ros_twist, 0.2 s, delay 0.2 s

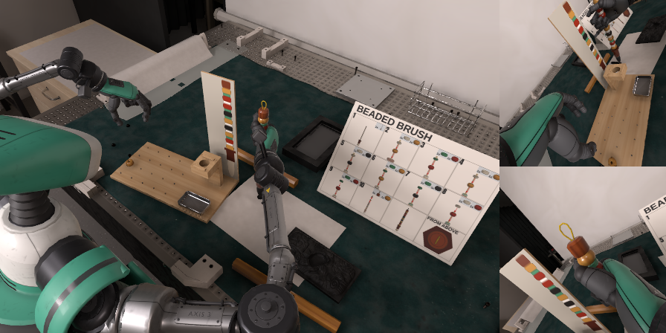R 610 -74 1055, 7 96 -25, 100 -5 7, 0, tips 52 84 79, 21 46 76, 6 39 65, -10 36 60, -28 89 109. L 447 220 1033, 0 0 -100, -89 46 0, 56, tips 15 -11 124, 24 -82 125, 6 -82 125, -10 -40 66, -21 -39 59. Base. Camera 45 -598 1706, 52 47 -72, 66 -75 -1

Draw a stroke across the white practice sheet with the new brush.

right_twist: {linear: {x: -0.075, y: 0.002, z: -0.006}, angular: {x: -0.01, y: -0.03, z: 0.08}}
right_gripper: {position: 0.000}
right_thumb: {thumb_x: 0.000, thumb_y: 0.000, thumb_z: 0.000}
right_index: {index_x: 0.000, index_y: 0.000, index_z: 0.000}
right_middle: {middle_x: 0.000, middle_y: 0.000, middle_z: 0.000}
right_ring: {ring_x: 0.000, ring_y: 0.000, ring_z: 0.000}
right_little: {little_x: 0.000, little_y: 0.000, little_z: 0.000}
left_twist: {linear: {x: 0.000, y: 0.000, z: 0.000}, angular: {x: 0.00, y: 0.00, z: 0.00}}
left_gripper: {position: 0.056}
left_thumb: {thumb_x: 0.000, thumb_y: 0.000, thumb_z: 0.000}
left_index: {index_x: 0.000, index_y: 0.000, index_z: 0.000}
left_middle: {middle_x: 0.000, middle_y: 0.000, middle_z: 0.000}
left_ring: {ring_x: 0.000, ring_y: 0.000, ring_z: 0.000}
left_little: {little_x: 0.000, little_y: 0.000, little_z: 0.000}
cmd_vel: {linear: {x: 0.000, y: 0.000}, angular: {z: 0.00}}
